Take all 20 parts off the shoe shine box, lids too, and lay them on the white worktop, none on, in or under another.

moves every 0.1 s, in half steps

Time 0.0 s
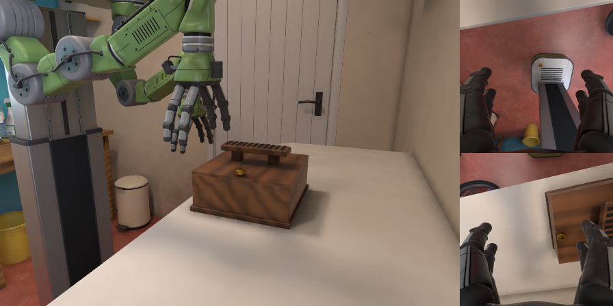C516 R484533410500600499553501585126t518426647i518574647m482574647r482426647e417498439 L470563505500600500447500415126t518574647i518426647m482426647r482574647e411526550

R498498500 L498498500
R498494500 L498494500
R498482502e502484500 L498482500e502484500
R496464502e500468500 L498466502e502468500
R496450500e502454500 L498452502e502456498
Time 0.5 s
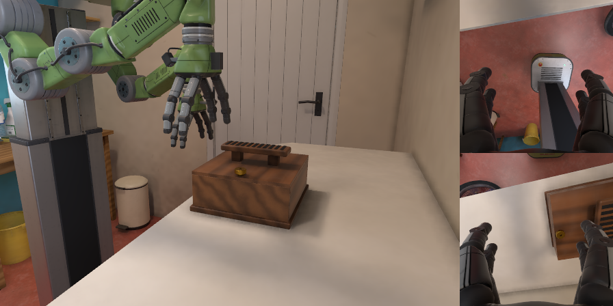C516 R484527410500600499553501585126t518426647i518574647m482574647r482426647e417494439 L470558505500600500447500415126t518574647i518426647m482426647r482574647e411522550

R496450500e502452498 L496450500e502452498
R498450502e502452500 L496450500e502454498
R498452502e502454500 L498452500e502456498
R498454500e502456500 L500454500e502456498
R498458500e500460500 L498458500e500456500
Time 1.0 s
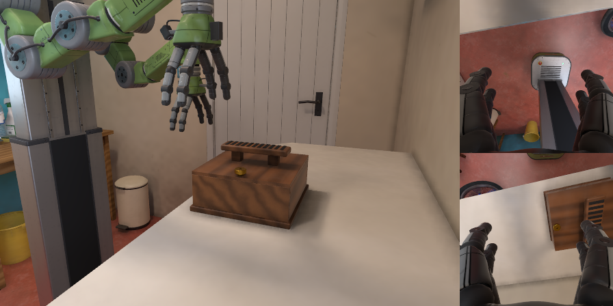C516 R484515410500600499553501585126t518426647i518574647m482574647r482426647e417481439 L470545505500600500447500415126t518574647i518426647m482426647r482574647e411509550

R498468500e500468500 L498468502e498462502
R496480500e500480500 L498482502e500478500
hold
R498498502
hold
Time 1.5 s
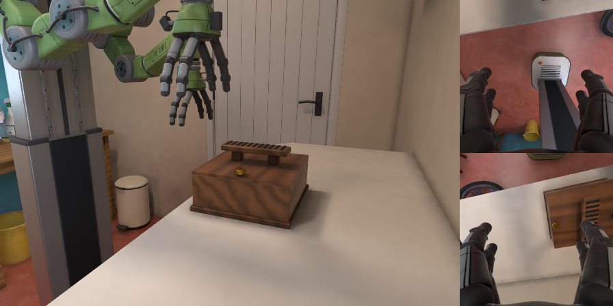C516 R484512411500600499553501585126t518426647i518574647m482574647r482426647e417477439 L470542505500600500447500415126t518574647i518426647m482426647r482574647e411504550

L498498500
hold
B505498505
R496498500 B515494515
B528488527
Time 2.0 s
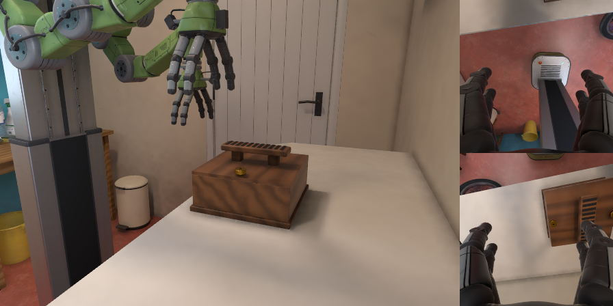C516 R486511411500600499551501586126t518426647i518574647m482574647r482426647e420477438 L471542506500600500449500414126t518574647i518426647m482426647r482574647e412504548

B538484536
B543482541
B542483540
B537485534
B526490525
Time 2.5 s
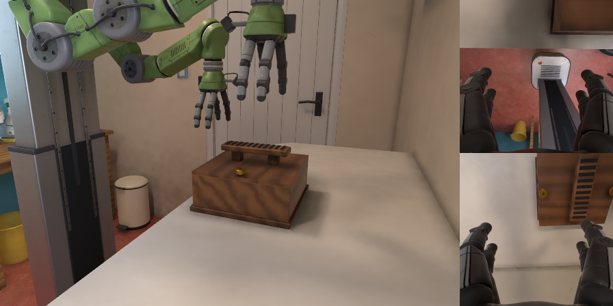C516 R517513407499600500538500592126t518426647i518574647m482574647r482426647e444477427 L488543498500600501462500408126t518574647i518426647m482426647r482574647e421504535

B512495513
hold
hold
hold
hold
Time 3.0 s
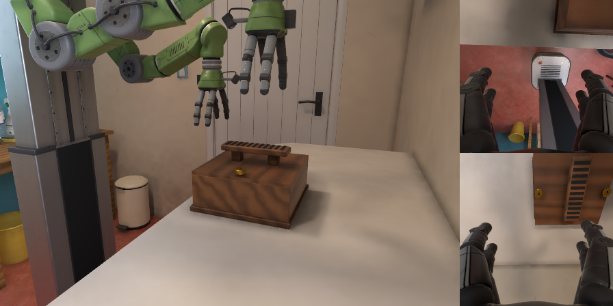C516 R516510411500600499537501593126t518426647i518574647m482574647r482426647e447477426 L486542501501600500463500407126t518574647i518426647m482426647r482574647e421504534

hold
hold
hold
hold
hold
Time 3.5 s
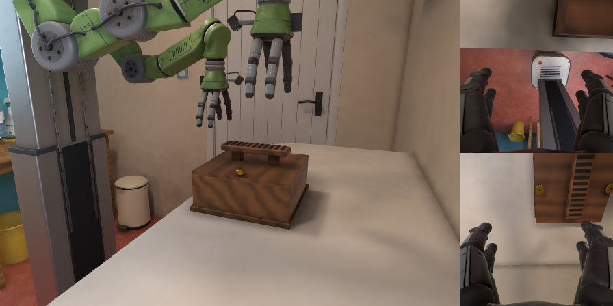C516 R518512409500600499537501593126t518426647i518574647m482574647r482426647e447477426 L488542500500600500463500407126t518574647i518426647m482426647r482574647e422504534

E499500
E486503
E459509
E428516
E407521
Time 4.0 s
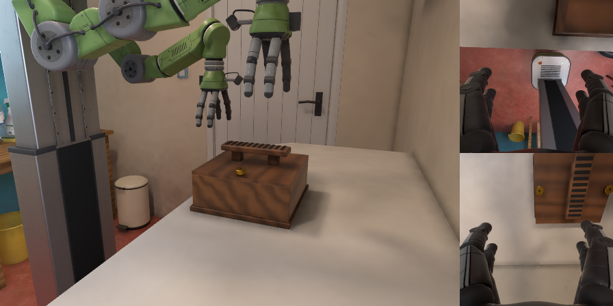C516 R518512409500600499537501593126t518426647i518574647m482574647r482426647e448477426 L488542500500600500463500407126t518574647i518426647m482426647r482574647e422504534

E407521
E429516
hold
hold
hold
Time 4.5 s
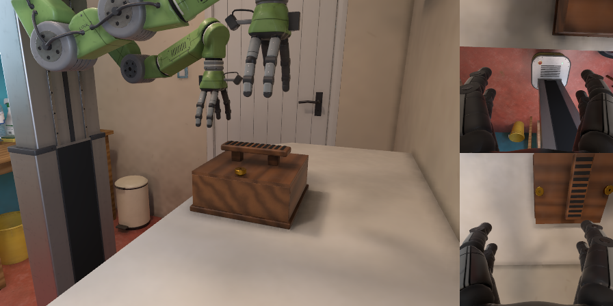C516 R518511410500600499537501593126t518426647i518574647m482574647r482426647e448477426 L488542500500600500463500407126t518574647i518426647m482426647r482574647e422504534

hold
hold
hold
hold
hold
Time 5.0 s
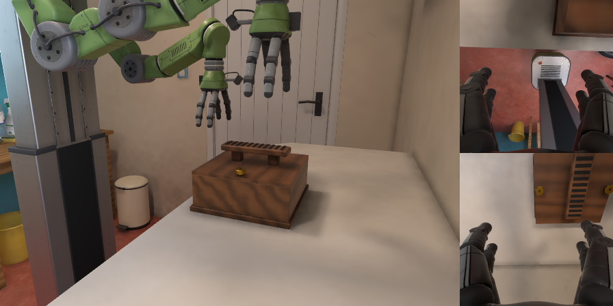C516 R518511409500600499537501593126t518426647i518574647m482574647r482426647e448477426 L488542500500600500463500407126t518574647i518426647m482426647r482574647e422504534

hold
hold
hold
hold
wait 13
R496504502500492500500t500505500i500495500m500495500r500505500 L506500493500492500500t500494500i500506500m500506500r500494500
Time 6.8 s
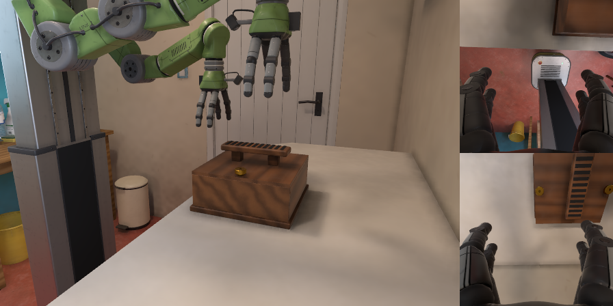C516 R518511409500600499537501593126t518426647i518574647m482574647r482426647e448477426 L488542500500600500463500407126t518574647i518426647m482426647r482574647e422504534

R493512503500482500500t500511500i500489500m500489500r500511500e493500503 L514500488500482500500t500489500i500511500m500511500r500489500
R490520506500474500500t500511500i500489500m500489500r500511500e494496502 L520502481500474500500t500489500i500511500m500511500r500489500e532516483
R487524510500468500500t500509499i500489499m500489499r500511499 L524504475500468500500t500491500i500511500m500511500r500489500
R485526511500464500500t500506500i500489500m500489500r500511500 L525504472500464500500t500494500i500511500m500511500r500489500
R487524510500464500500t500505500i500489500m500489500r500511500 L525502472499464498500t500495500i500511500m500511500r500489500
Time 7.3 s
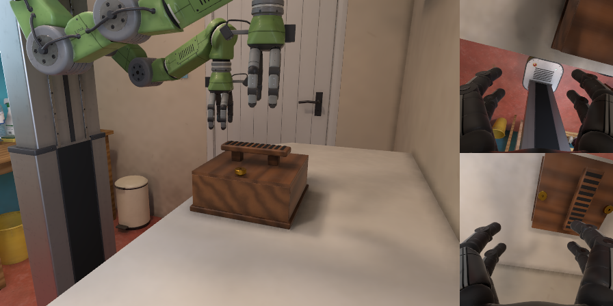C516 R516517411500600499513501599100t518441647i518557647m482557647r482443647e444479427 L494543495499600500487500401099t518559647i518443647m482443647r482557647e430507530

R486526508500464500500t500506500i500488500m500488500r500512500 L524502475499464498500t500495500i500511500m500511500r500489500
R486526508500464500500t500507500i500489500m500489500r500511500 L524500475499464498500t500493500i500511500m500511500r500489500
R485526506500464500500t500508500i500489500m500489500r500511500 L526498474499464498500t500492500i500511500m500511500r500489500
R487526505500464500500t500508500i500488500m500488500r500512500 L529498475499464498500t500491500i500511500m500511500r500489500
R488526507500464500500t500509500i500490500m500490500r500510500 L531498474500464500500t500491500i500510500m500510500r500490500
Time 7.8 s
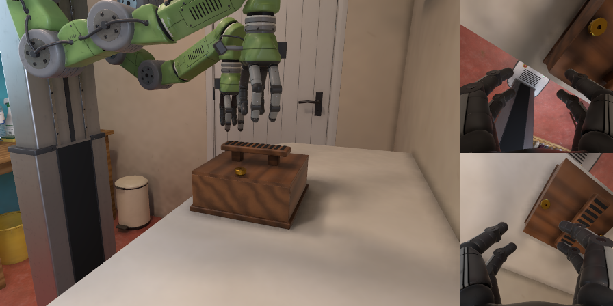C516 R513524413500600499479501598071t518452647i518539647m482539647r482461647e440483429 L502544488500600500521500402072t518548647i518460647m482460647r482540647e439509524

R489524509500464500500t500509500i500495500m500495500r500505500 L530498473500464500500t500491500i500505500m500505500r500495500
R487524510500464500500t500509500i500497500m500497500r500503500 L527498472499464498500t500492500i500504500m500504500r500496500
R487526510500464500500t500504500i500493499m500493499r500507499 L527498472499466498500t500500499
R487526510500466500500t500519496i500470491m500470491r500530491 L526498474499466498500t500488497i500520495m500520495r500480495
R489526509500464500500t500504500i500501500m500501500r500499500 L527500476499464498500t500497500i500501500m500501500r500499500
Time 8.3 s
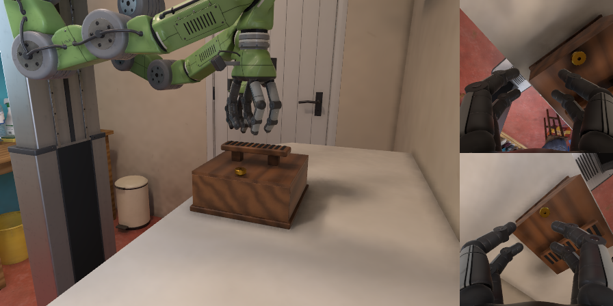C516 R510531415500600499448501585041t518467646i518524645m482524645r482476645e436487430 L510544481500600501552501414050t518537646i518471646m482471646r482529646e448509518

R488524507500464500500 L527502476499464498500t500496501e528498480
R489524509500464500500 L528502473499464498500
R489526509500464500500 L527502472499464498500e530496479
R489528509500464500500i500502500m500502500r500498500 L527500472499464498500
R488526507502464499500 L525498472497464499500e530492479
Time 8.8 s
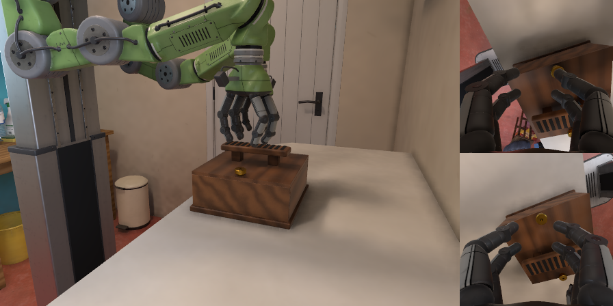C516 R508539418500600499423501563050t518467647i518533647m482533647r482467647e433490431 L518544474500600501577501436049t518533647i518467647m482467647r482533647e456508512

R486526508502466499500 L525498472497464499500
R486522508500470500500e489522505 L522500476499468498500e525492481
R486518508500474500500 L518502482499474498500
R490512506500480500500e496510502 L513502488499480498500e513492490
R493506505499486498500 L510500492499486498500
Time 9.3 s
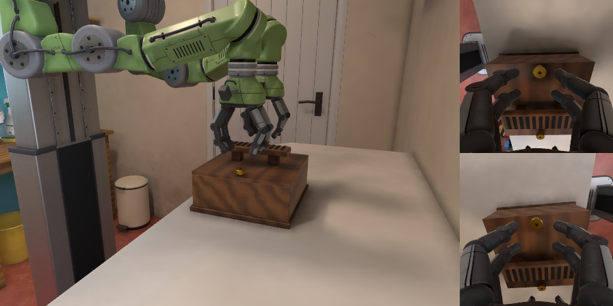C516 R505544419501600500409500541050t518467647i518533647m482533647r482467647e430494432 L524545468500600501591500459049t518533647i518467647m482467647r482533647e462505508

R494504502500492500500 L502498495
hold
R498498501 L498498501500500500500
hold
hold
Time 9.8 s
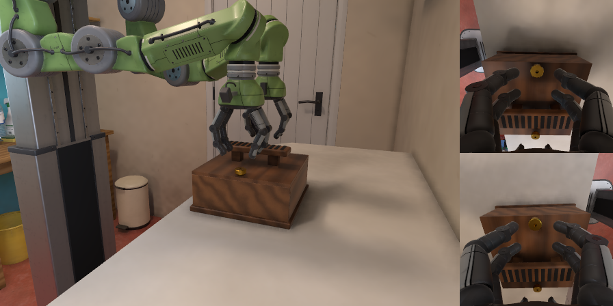C516 R504545420500600500407500538050t518467647i518533647m482533647r482467647e429494432 L525545467500600501592500462049t518533647i518467647m482467647r482533647e463505507

hold
hold
L496498502
R496498502 L494498502
hold
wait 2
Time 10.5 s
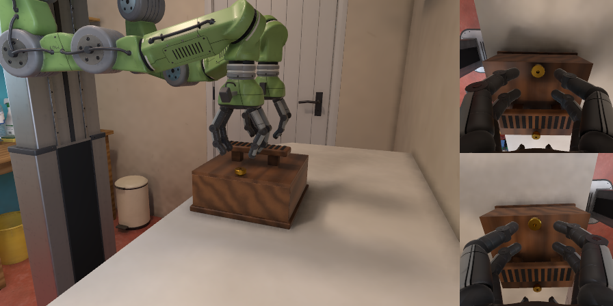C516 R504545420500600500407500538050t518467647i518533647m482533647r482467647e429494433 L524545467500600500592500462049t518533647i518467647m482467647r482533647e462505508

R497500499499518498500t500506500i500495500m500495500r500505500 L498500501500510500500t500494500i500506500m500506500r500494500
R497500499499540498500t500511500i500489500m500489500r500511500 L498500501500522500500t500488500i500511500m500511500r500489500
R496504500500560500500t500506499i500492499m500492499r500508499 L498502501500534500500t500488497i500518496m500518496r500482496
R497506499500574500500t500520493i500470489m500470489r500530489 L498504501500544500500t500499500i500502500m500502500r500498500
R497506499500580500500t500504500i500497500m500497500r500503500 L499504503500548500500t500499500i500501500m500501500r500499500
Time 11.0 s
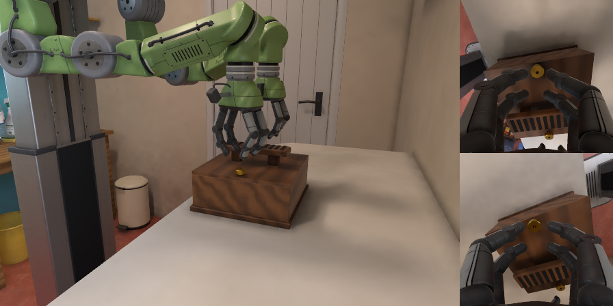C516 R504546419501600500430501572022t518480645i518518644m482518644r482482644e429497432 L524546467500600501581501441025t518522645i518481645m482481645r482519645e462504508

R497504499500582500500t500507499i500490498m500490498r500510498 L499504503499548498500t500485495i500519493m500519493r500481493
R497504499500582500500t500494503i500510505m500510505r500490505 L499504503499548498500t500499500i500501500m500501500r500499500
R496504500500582500500 L499504503500548500500t500494499i500509498m500509498r500491498
R496504500500582500500 L499504503500546500500t500507503i500490504m500490504r500510504
R496504500500582500500 L501504502500546500500
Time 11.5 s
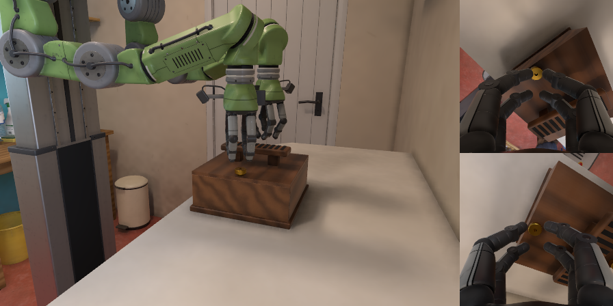C516 R504547419500600499498501600024t518480646i518520647m482520647r482480647e430502432 L525547467500600500548500412013t518516645i518487645m482487645r482513645e461503508

R497504499500582500500 L501506502500548500500
R497504499500582500500 L501502502500548500500
R497506499500582500500 L499504503500548500500
R497508499500582500500 L500504500500546500500
R498510501500582500500 L500508500500546500500
